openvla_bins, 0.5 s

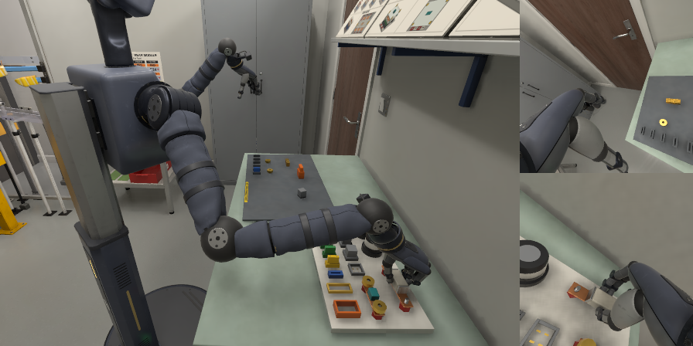R 334 253 641, 0 88 47, 100 1 -2, 21, tips 14 28 124, 23 64 125, 7 64 125, -10 43 56, -22 42 51. L -49 -359 1219, 0 89 45, -69 33 -65, 96, tips 15 12 123, 21 -106 124, 4 -106 125, -13 -107 122, -28 -104 102. Base. Camera 572, 0 -89 -45

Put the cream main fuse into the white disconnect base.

128 127 128 128 128 128 74 126 111 132 129 138 131 128 137 130 128 128 128 128 128 128 128 128 128 128 128 128 255 128 128 128 128 128 128 128 128 128 128 128 128 128 128 128 128 128 128
